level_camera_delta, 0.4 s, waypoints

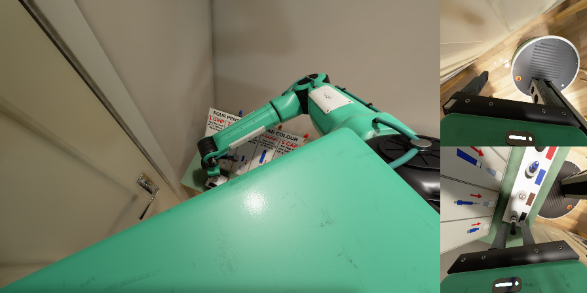R -22 758 304, 8 100 1, 13 0 -99, 30. L -294 972 -123, 0 100 0, 90 0 43, 110. Base. Head -26 60. Camera 1678, 0 87 50, 100 0 0

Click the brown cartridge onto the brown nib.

R503454508500500500500 L500500500 B500500500
